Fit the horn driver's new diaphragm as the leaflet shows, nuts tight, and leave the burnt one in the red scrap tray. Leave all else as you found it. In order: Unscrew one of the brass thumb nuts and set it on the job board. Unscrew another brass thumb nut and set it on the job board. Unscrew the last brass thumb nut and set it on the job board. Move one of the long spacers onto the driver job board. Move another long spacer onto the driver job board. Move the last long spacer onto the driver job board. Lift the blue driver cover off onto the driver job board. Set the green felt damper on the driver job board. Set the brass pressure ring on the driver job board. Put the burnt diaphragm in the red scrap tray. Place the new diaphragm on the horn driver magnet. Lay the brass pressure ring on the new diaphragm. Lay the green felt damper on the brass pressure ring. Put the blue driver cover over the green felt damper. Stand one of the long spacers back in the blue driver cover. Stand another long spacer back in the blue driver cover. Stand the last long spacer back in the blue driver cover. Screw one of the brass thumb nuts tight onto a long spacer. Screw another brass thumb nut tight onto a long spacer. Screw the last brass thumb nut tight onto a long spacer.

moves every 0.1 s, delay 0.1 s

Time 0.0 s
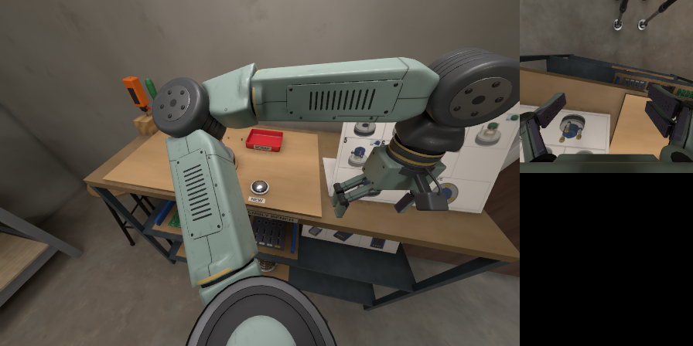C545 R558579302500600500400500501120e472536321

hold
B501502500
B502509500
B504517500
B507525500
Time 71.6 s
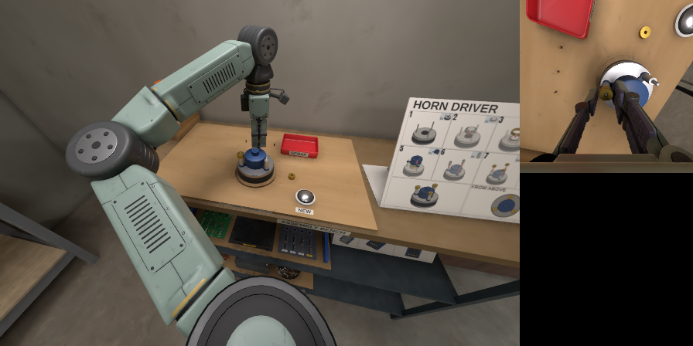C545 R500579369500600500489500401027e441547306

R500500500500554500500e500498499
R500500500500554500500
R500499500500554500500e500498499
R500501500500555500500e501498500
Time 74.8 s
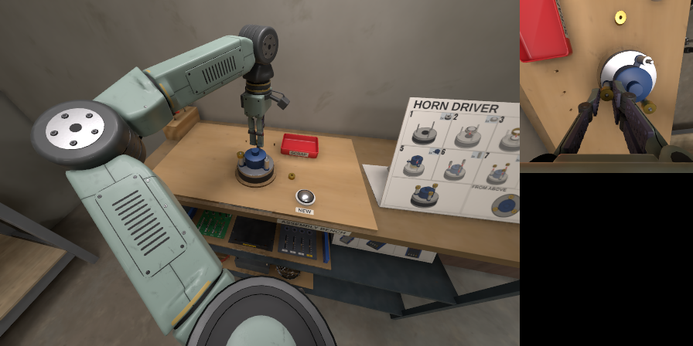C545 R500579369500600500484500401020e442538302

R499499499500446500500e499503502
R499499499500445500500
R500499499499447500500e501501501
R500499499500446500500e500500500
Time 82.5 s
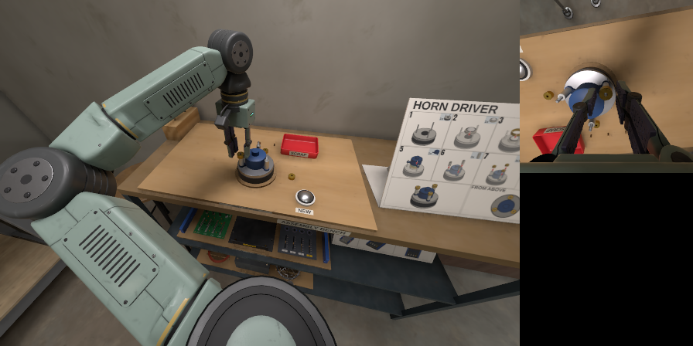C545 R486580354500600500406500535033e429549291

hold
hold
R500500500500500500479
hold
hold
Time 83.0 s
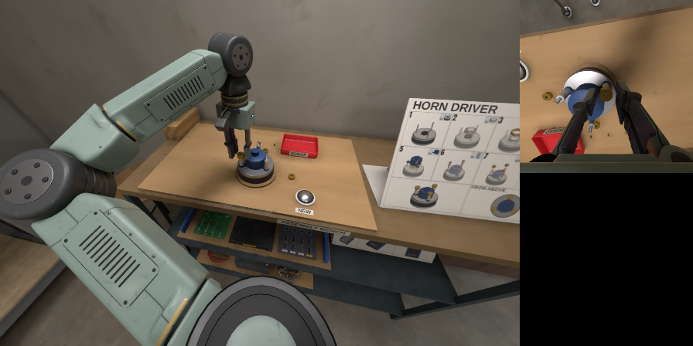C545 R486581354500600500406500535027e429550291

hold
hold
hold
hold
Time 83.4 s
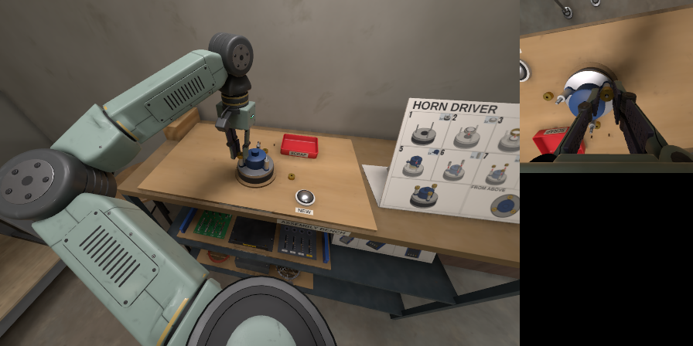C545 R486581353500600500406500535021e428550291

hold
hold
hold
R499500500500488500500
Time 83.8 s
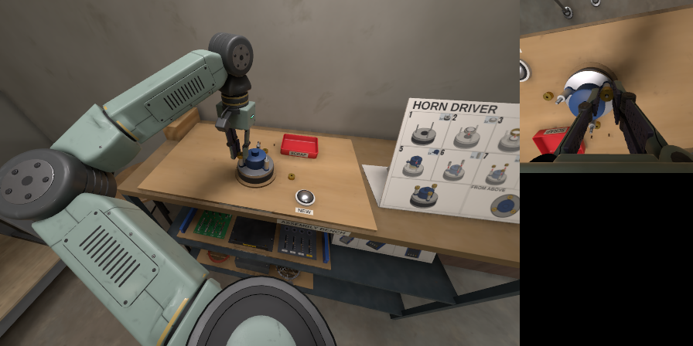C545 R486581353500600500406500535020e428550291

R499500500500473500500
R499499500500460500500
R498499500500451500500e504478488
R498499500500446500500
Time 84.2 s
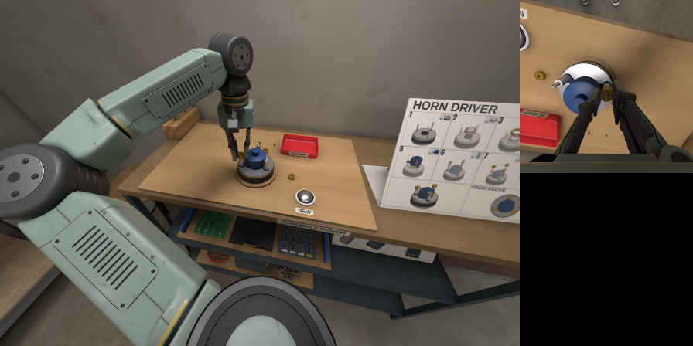C545 R486581354500600500402500481020e429544288

R498499500500444500500
R499499500500446500500e502490495
R499500500500446500500e500500501
R499500500499445500500e500499499
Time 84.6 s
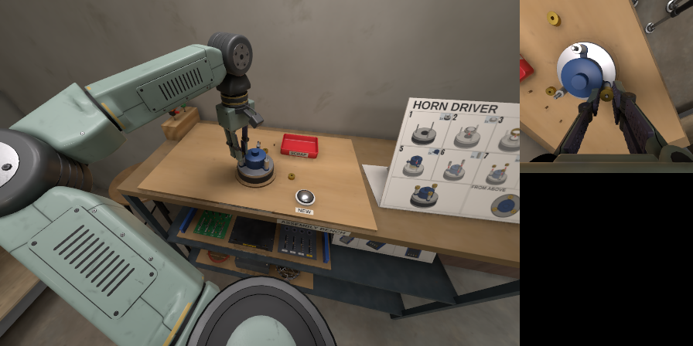C545 R486581354501600500447500415020e430539285

R499499500499445500500e499502500
R499499499500446500500e500501500
R499499499500447500500e500500500
R499499499499445500500e500501501
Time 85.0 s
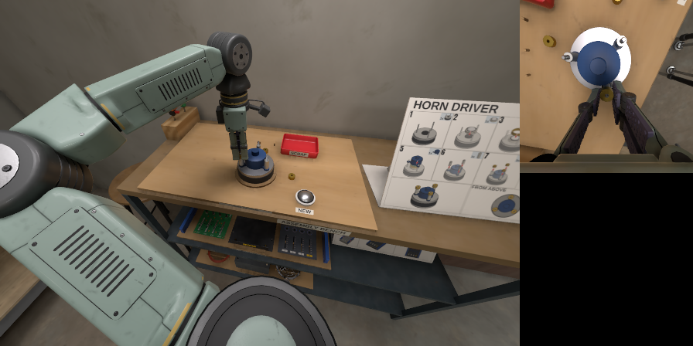C545 R486580354501600500516500401020e430539285

R499499500499446500500e501498499
R500499500500445500500e500501501
R500499500500446500500e500500500
R500499500500446500500e500499500
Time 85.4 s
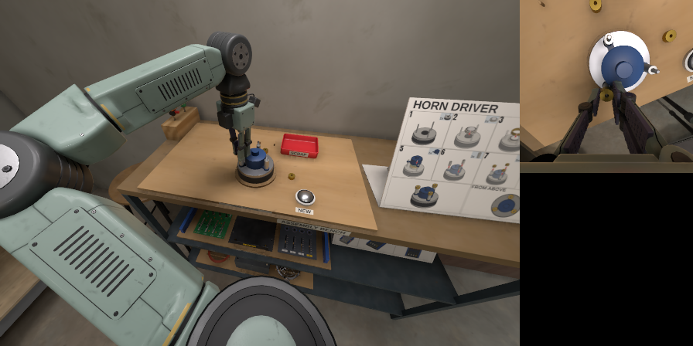C545 R486581354501600500583500444020e430539285

R500499500500446500500e500501501
R500499500500447500500e501499500
R500499500500446500500e500501501
R500499500500446500500e501496499
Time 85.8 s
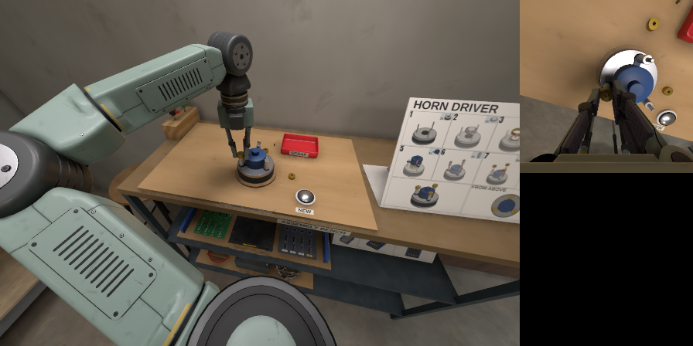C545 R486580354500600501595500532020e430539285

R500499500500446500500e501497500
R500499500500446500500e501498500
R500499501500446500500e501499500
R500499501500446500500e501501502
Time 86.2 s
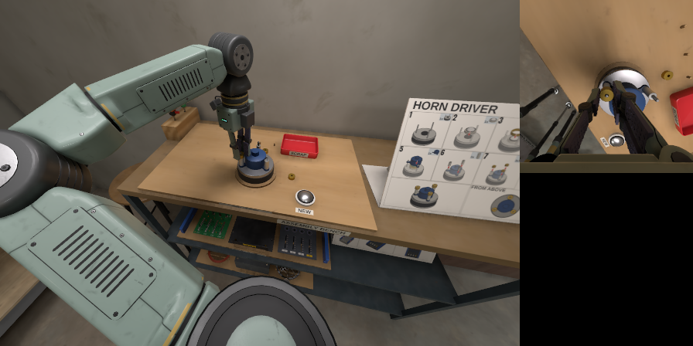C545 R486581353500600500541500591020e430538285

R499499501500448500500e501499500
R499499501500456500500
R499499501500467500515
R499500501500482500507
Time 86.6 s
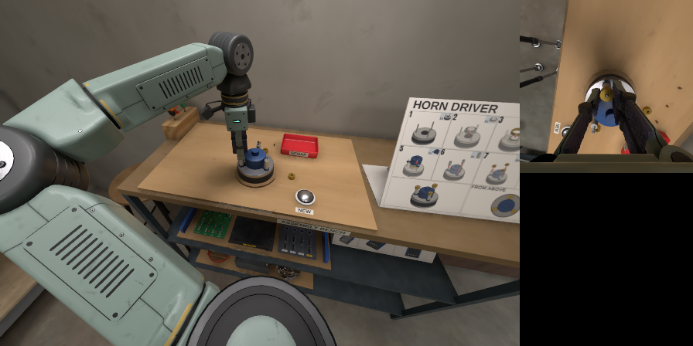C545 R486580353500600500477500597021e431535283

R499500501500494500500
hold
R500499499500502500500
R500500499500513500500
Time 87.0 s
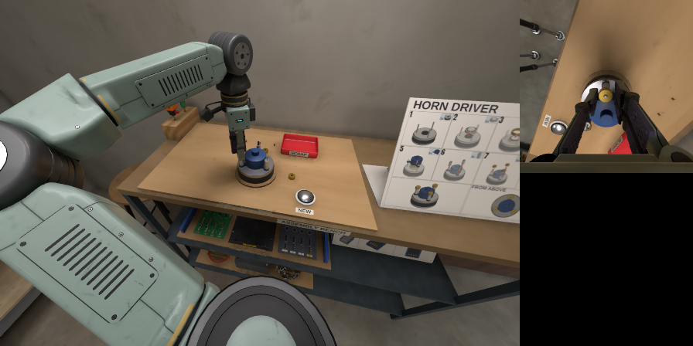C545 R486580354500600500473500596027e432535283

R500500500500526500500e496513507
R500500501500539500500
R500500500500549500500
R500501500500553500500
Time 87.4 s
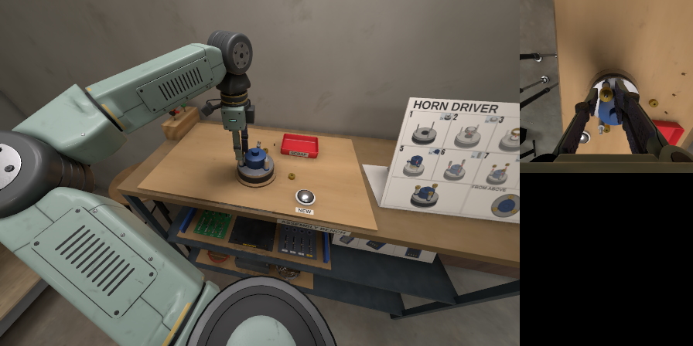C545 R486580354500600500527500596027e430542286

R501501500500554500500
R500500500500554501500e499509506
R500500500500553501500
R500500500500553500500e500501501
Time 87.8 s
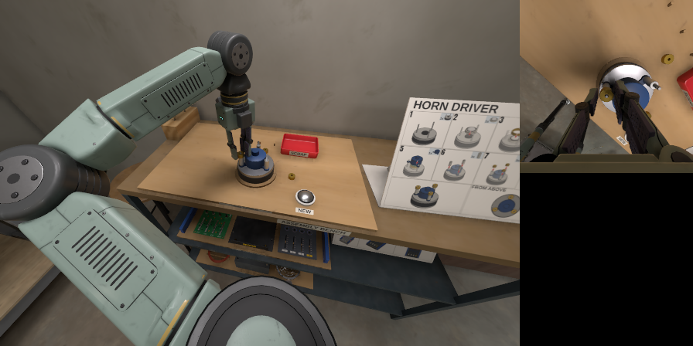C545 R486580354500600501584500555027e429547289

R500501500500554500500e500498498
R500499499500553500500e500496497
R500500500500554500500e500500500
R500500500500554500500e500500500
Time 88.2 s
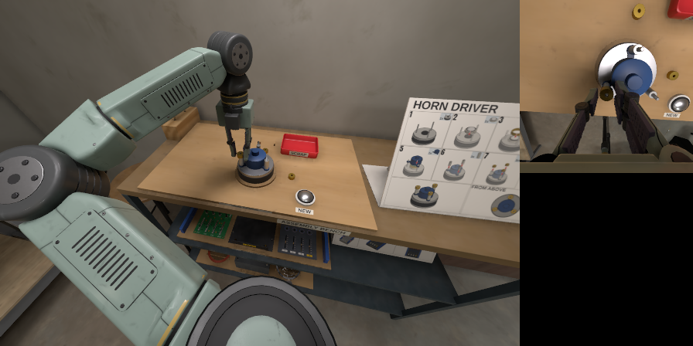C545 R486580354500600500594500467027e429547289

R500500500500554500500e500498499
R500500500500554500500e500500500
R500500500500554500500e500500500
R500500501500554500500e500503502
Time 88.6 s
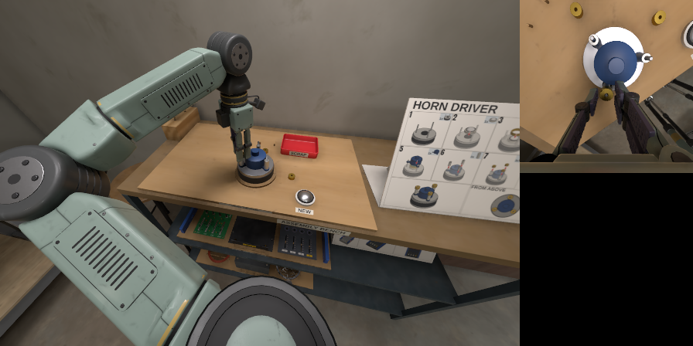C545 R486580354500600500540500408027e429547289

R500500500500554500500e500500500
R500500500500553500500e500500500
R500500500500554500500e501496499
R500500500500555500500e500501501
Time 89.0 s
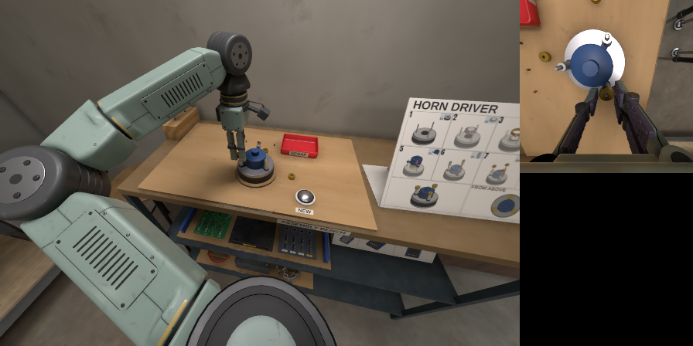C545 R486580354501600500461500408027e429547289

R500500500500554500500e501499500
R500500500500553500500e500503502
R500500500500554500500e501499501
R500500500500554500500e501498500
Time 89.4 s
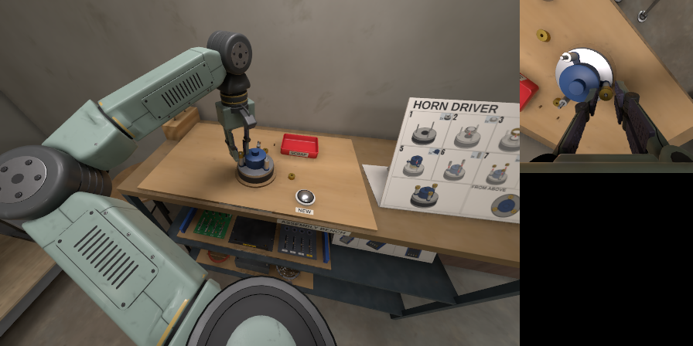C545 R486580354500600500406500466027e429547290

R500500500500552501500e501497499
R500500500500543500500
R500500500500532500500e499507504
R500500500500517500500
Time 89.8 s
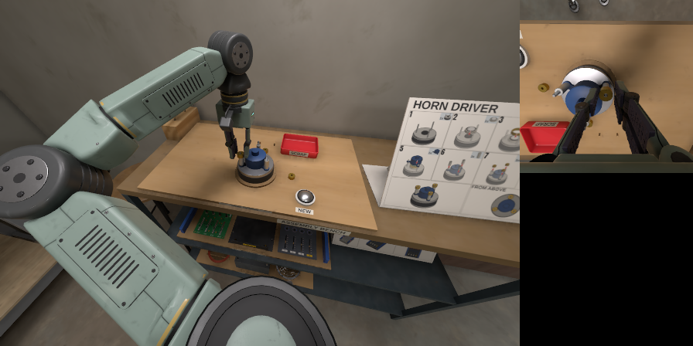C545 R486580354500600500405500530027e429548290

R500500500500506500500
R500500500
R500500500500499500484
hold
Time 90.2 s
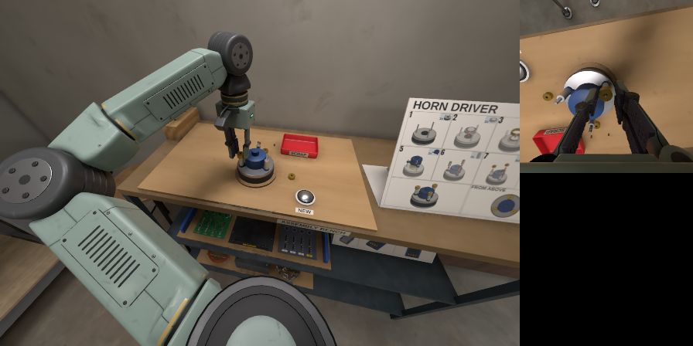C545 R486580354500600500406500535027e429549291

R500500500500500500500
hold
hold
hold
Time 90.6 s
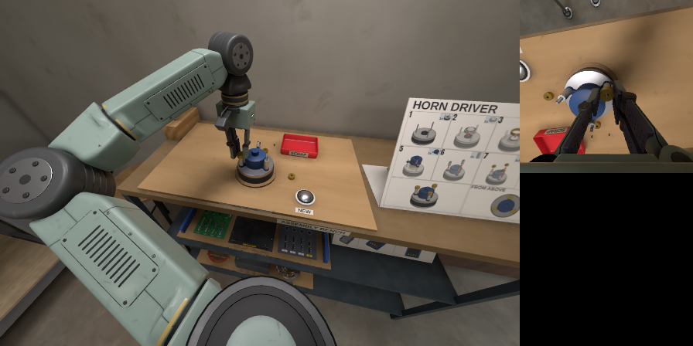C545 R486580354500600499406500535021e429549291

hold
hold
hold
hold
R498500500500487501500
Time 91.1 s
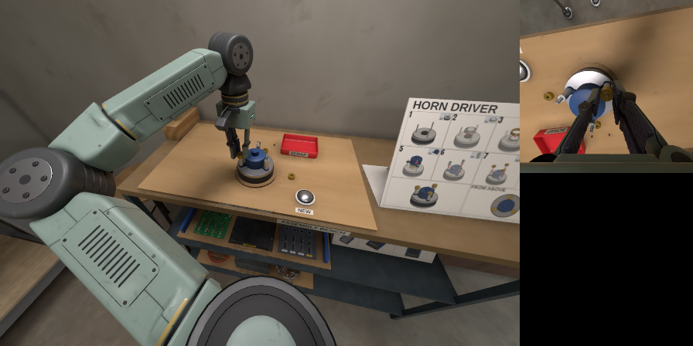C545 R486580354500600499406500535020e429549291

R498500500500473501500
R498500500500460500500
R498500500500451501500e503479488
R498500500500446501500
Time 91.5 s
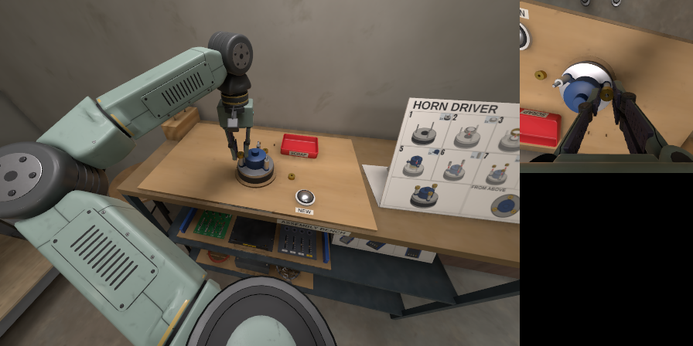C545 R486580354500600499402500481020e430543288

R498500500500445500500e503485491
R498500500500445500500e502492495
R498499499500446500500e500500499
R499499499500446500500e500500500
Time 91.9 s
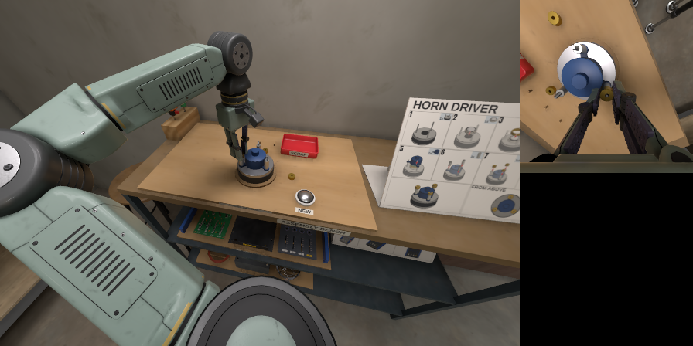C545 R486580354501600500448500415020e430539285

R499499499499446500500e500499500
R499499499499445500500e500501501
R499499499500446500500e500499499
R499499499500446500500e500501501
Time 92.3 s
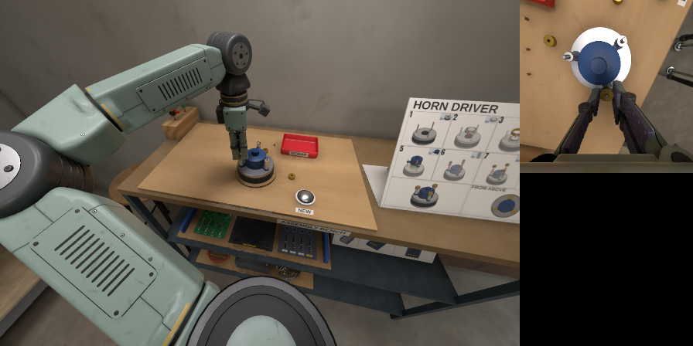C545 R486580354501600500526500403020e430539285

R500499499499446500500e501496498
R500499499499446500500e501498499
R500499500500446500500e501498499
R500499500500447500500e500500500
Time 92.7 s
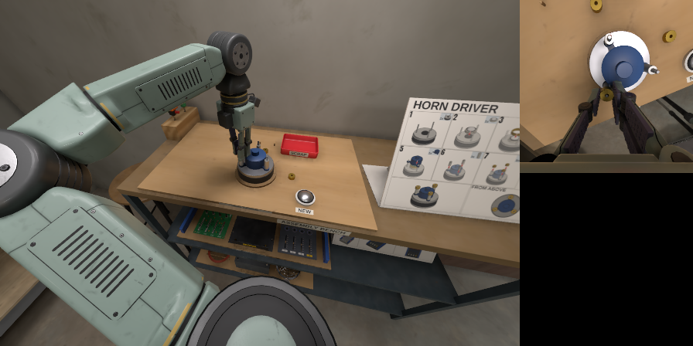C545 R486580354500600501588500453020e430538284

R500499500500445500500e500501501
R500499500500446500500e500499500
R500499500500446500500e500501501
R500499500500447500500e501499500
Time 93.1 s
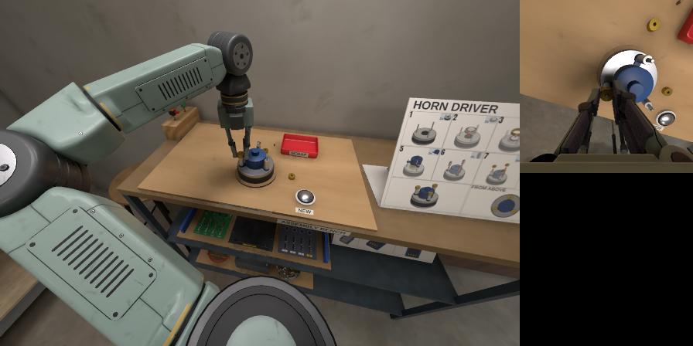C545 R486580354500600501595500532020e430539285

R500499501500446500500e501499500
R500499501500446500500e500501502
R500499501500446500500e500499500
R500499501500446500500e500501501
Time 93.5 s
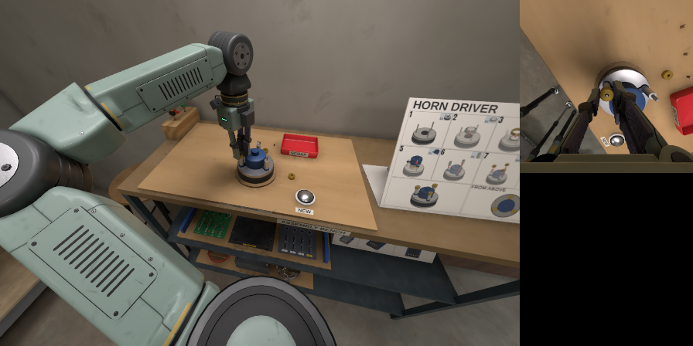C545 R486580353500600500541500591020e431538285

R500499501500448500500e501497499
R499499501500456500500e503492496
R499499501500467500515e500501501
R499499501500482500507
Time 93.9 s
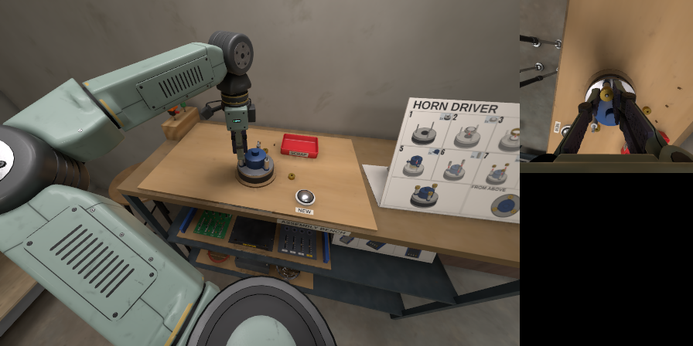C545 R486580353500600500482500598020e431537284

hold
hold
R500500500500502500500
R500500500500513500500e498508504
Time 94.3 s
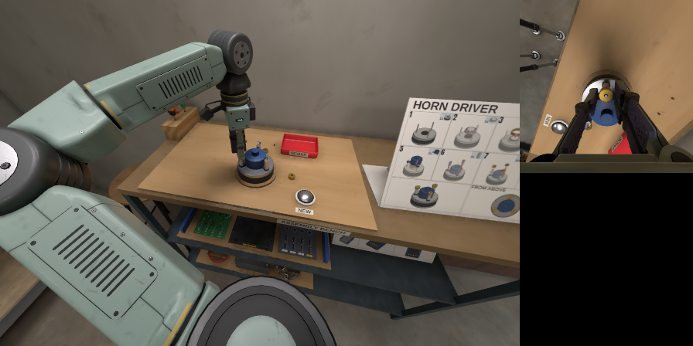C545 R486580354500600500472500596027e431538285

R500500500500526500500
R500501500500539500500
R500500500500549500500
R500500500500553501500
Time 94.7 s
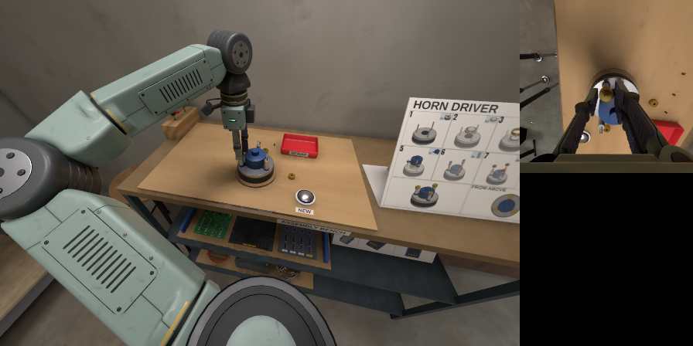C545 R486580354500600500518500598027e430543287

R500500500500554500500e499508505
R500501500500554500500e500497498
R500500500500554500500e500499499
R500500500500554500500e500501500
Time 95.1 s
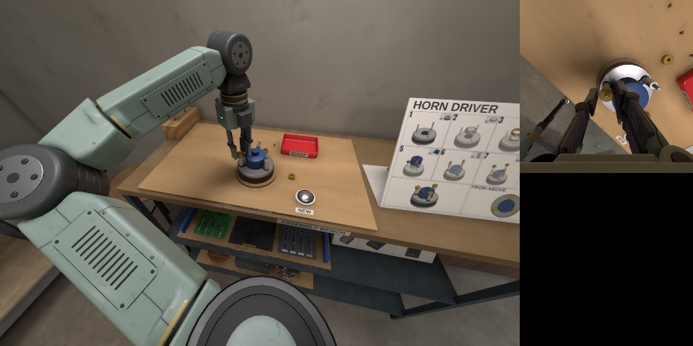C545 R486580354500600500589500546027e429547289

R500500500500553500500e499502500
R500500499500553500500e499500499
R500500500500554500500e499502500
R499500500500554500500e500498498
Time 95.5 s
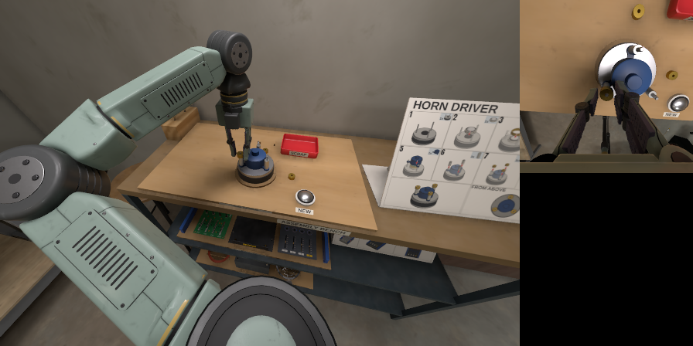C545 R486580354500600500595500468027e429547290

R500500500500555500500e500502501
R500500500500553500500e500499500
R500500501500555500500e500499500
R500500500500553500500e500498499
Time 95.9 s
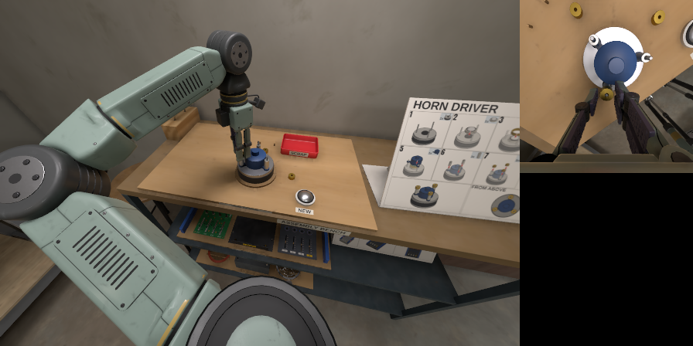C545 R486580354500600500540500408027e429547289

R500500500500554500500e500502501
R500500500500553500500e500500500
R501500500500554500500e500502502
R500500500500554500500e500501501
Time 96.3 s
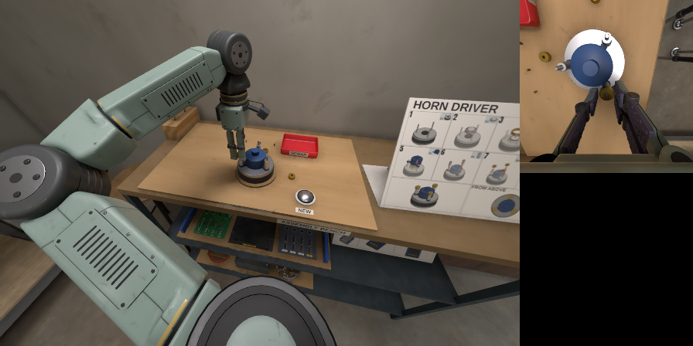C545 R486580354500600500460500408027e429547290

R500500500500553500500e501496499
R500500500500553500500e501498500
R500500500500554500500e501499500
R500500500500553500500e500502501
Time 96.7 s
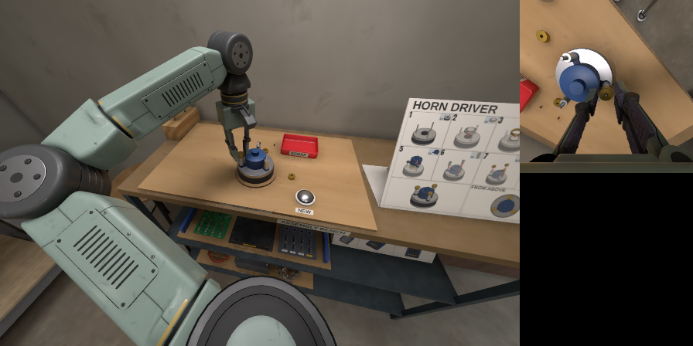C545 R486580354500600500406500465027e429547290

R500499500500552500500e500501501
R500500500500542500500e501497499
R501501500500533500500
R500500500500518500500
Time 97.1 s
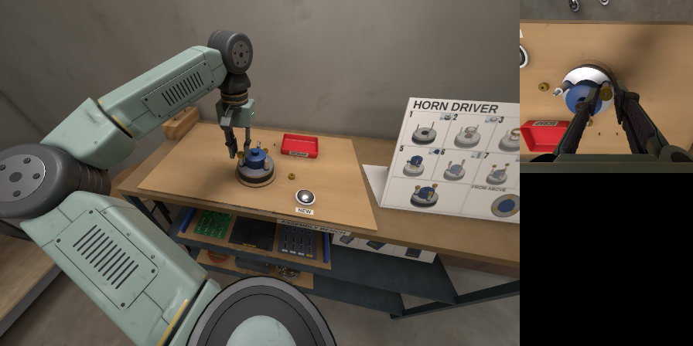C545 R486580354500600500405500530027e429547290

hold
hold
R501500500500500500484
hold
R500500500
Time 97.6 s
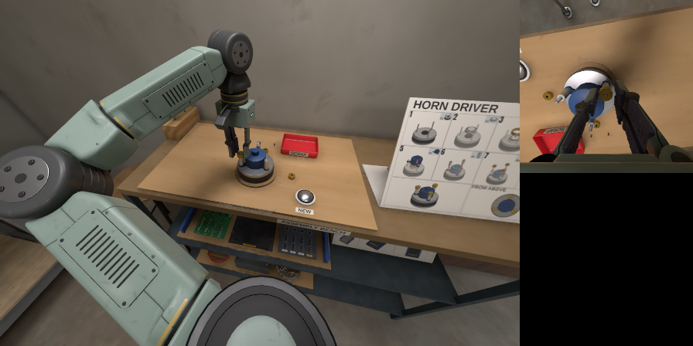C545 R486580354500600500406500535025e429548290

hold
hold
hold
hold
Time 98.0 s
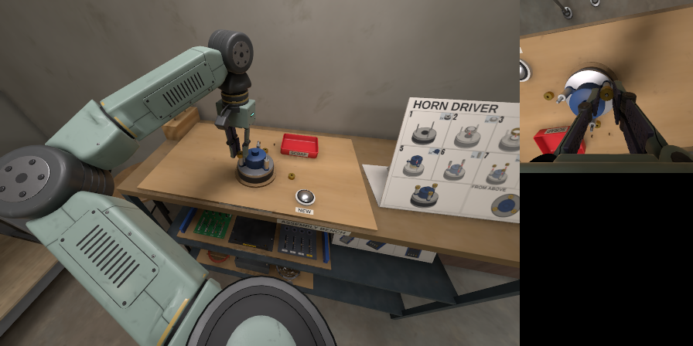C545 R486580354500600500406500535021e429548290

hold
hold
hold
R499500500500487500500
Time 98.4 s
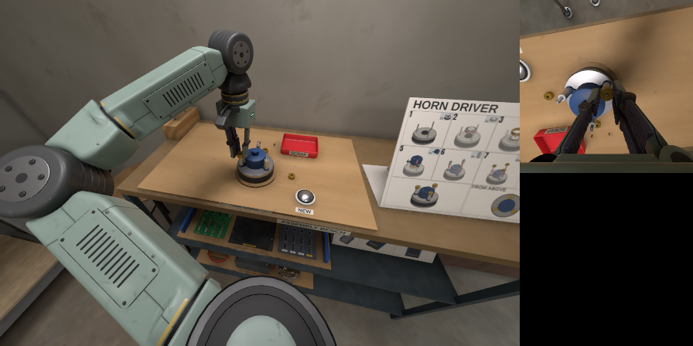C545 R486580354500600500406500535020e429548290

R499500500500473500500
R499500500500460500500e502482490
R499500500500450500500
R499500500500446500500
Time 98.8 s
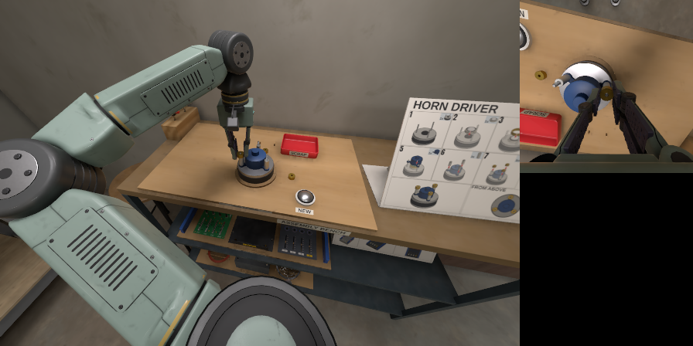C545 R486580354500600500402500480020e430541287

R499500500500446500500e503489494
R499500500500446500500e501495497
R499500500500446500500e500499499
R499500499500445500500e499502500
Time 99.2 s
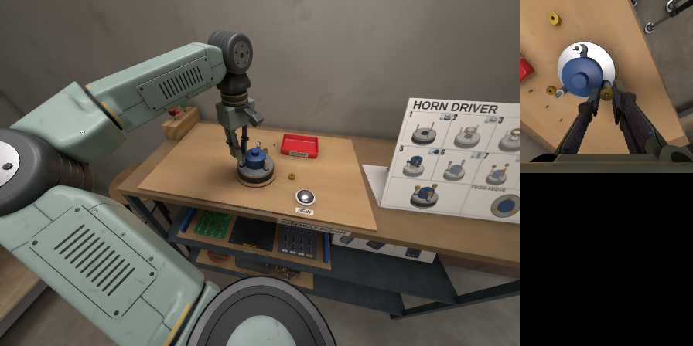C545 R486580354500600500447500415020e431538285

R500500500500446500500e500500499
R500500500500447500500e500501500
R500500500500445500500e500500500
R500500500500447500500e499500500
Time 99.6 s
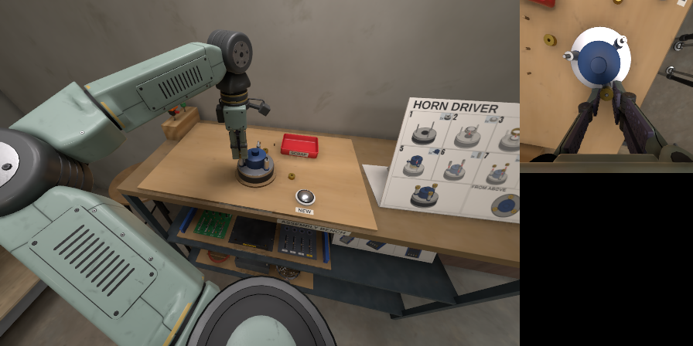C545 R486580354500600500527500404020e431538285

R500500500500447500500e499502500
R500500500500445500500e500499499
R500500500500445500500e499501500
R500500501500447500500e500500500
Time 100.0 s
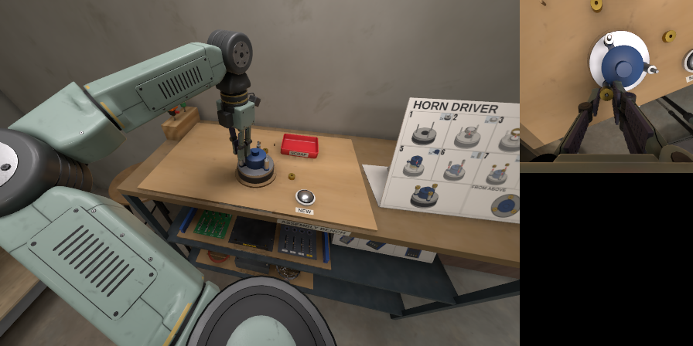C545 R486580354500600500588500453020e430539285

R500500501500446500500e500500500
R500500501500446500500e499502500
R500500501501446500500e500499499
R500500501501447500500e499501500
